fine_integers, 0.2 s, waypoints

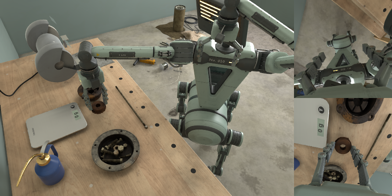R 519 -497 77, 0 0 -100, -72 70 0, 54. L 329 -53 227, 0 0 -100, 0 -100 0, 116. Camera 1079 -137 715, -70 -18 -69, -25 97 0
51919,-49717,7720,-12178,28934,28,5445,32922,-5340,22729,-31416,0,12,11600

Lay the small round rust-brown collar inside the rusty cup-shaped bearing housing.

48788,-52337,9561,-12155,28946,19,4461,32905,-5328,22725,-31416,-2,3,11600
